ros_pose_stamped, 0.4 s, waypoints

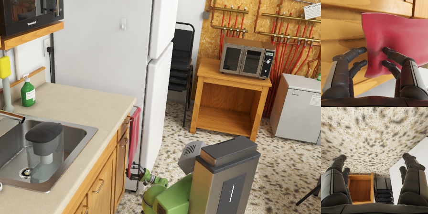R 436 -468 357, 46 -32 -83, 57 82 0, 126, tips 18 -74 147, 18 74 147, -18 74 147, -18 -74 147. L 634 18 454, 46 77 44, -23 -38 90, 36, tips 19 25 147, 18 -27 146, -18 -26 147, -18 27 146. Camera -849 930 1709, 73 -55 -41, -56 -82 10
right_pose: {position: {x: 0.4356, y: -0.4678, z: 0.3572}, orientation: {x: 0.288, y: 0.912, z: -0.086, w: 0.279}}
right_gripper: {position: 0.1261}
right_thumb: {thumb_x: 0.0184, thumb_y: -0.0739, thumb_z: 0.1467}
right_index: {index_x: 0.0184, index_y: 0.0737, index_z: 0.1467}
right_middle: {middle_x: -0.0184, middle_y: 0.0737, middle_z: 0.1467}
right_ring: {ring_x: -0.0184, ring_y: -0.0737, ring_z: 0.1467}
left_pose: {position: {x: 0.6345, y: 0.0180, z: 0.4541}, orientation: {x: 0.142, y: 0.508, z: 0.819, w: 0.227}}
left_gripper: {position: 0.0355}
left_thumb: {thumb_x: 0.0185, thumb_y: 0.0250, thumb_z: 0.1468}
left_index: {index_x: 0.0184, index_y: -0.0265, index_z: 0.1463}
left_middle: {middle_x: -0.0184, middle_y: -0.0259, middle_z: 0.1465}
left_ring: {ring_x: -0.0184, ring_y: 0.0273, ring_z: 0.1462}

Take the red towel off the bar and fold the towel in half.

right_pose: {position: {x: 0.4356, y: -0.4678, z: 0.3570}, orientation: {x: 0.288, y: 0.912, z: -0.086, w: 0.279}}
right_middle: {middle_x: -0.0184, middle_y: 0.0736, middle_z: 0.1467}
right_ring: {ring_x: -0.0184, ring_y: -0.0736, ring_z: 0.1467}
left_pose: {position: {x: 0.6335, y: 0.0168, z: 0.4610}, orientation: {x: 0.143, y: 0.508, z: 0.818, w: 0.228}}
left_gripper: {position: 0.0226}
left_thumb: {thumb_x: 0.0185, thumb_y: 0.0170, thumb_z: 0.1468}
left_index: {index_x: 0.0184, index_y: -0.0205, index_z: 0.1463}
left_middle: {middle_x: -0.0184, middle_y: -0.0181, middle_z: 0.1465}
left_ring: {ring_x: -0.0184, ring_y: 0.0210, ring_z: 0.1462}
